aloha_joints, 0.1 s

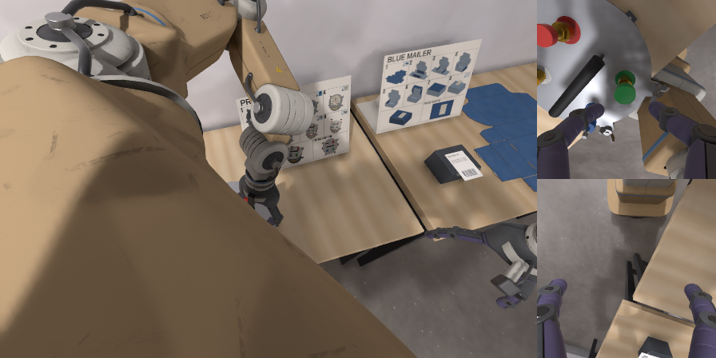R joints 93 5 -97 80 -84 4 76, 399 -93 339, 0 0 -100, 0 100 0, 126, tips 0 -74 146, 0 74 147. L joints 79 40 -115 142 -69 -22 -57, 145 242 248, -17 -8 -98, 44 -90 -1, 48, tips 0 33 146, 0 -32 146. Torso joints 722. Base. Head 55 60. Camera 54 56 795, 28 41 -87, 82 -57 0
[1.375, 0.707, -2.016, 2.479, -1.209, -0.382, -0.996, 0.38, 0.000, 0.033, 0.146, 0.000, -0.032, 0.146, 1.617, 0.083, -1.693, 1.403, -1.462, 0.062, 1.321, 1.00, 0.000, -0.074, 0.146, 0.000, 0.074, 0.147, 0.722, 0.000, 0.000, 0.000, 0.959, 1.046]

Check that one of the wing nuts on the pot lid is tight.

[1.376, 0.705, -2.016, 2.483, -1.211, -0.381, -0.991, 0.38, 0.000, 0.033, 0.146, 0.000, -0.033, 0.147, 1.616, 0.083, -1.693, 1.403, -1.462, 0.062, 1.321, 1.00, 0.000, -0.074, 0.146, 0.000, 0.074, 0.147, 0.722, 0.000, 0.000, 0.000, 0.959, 1.046]
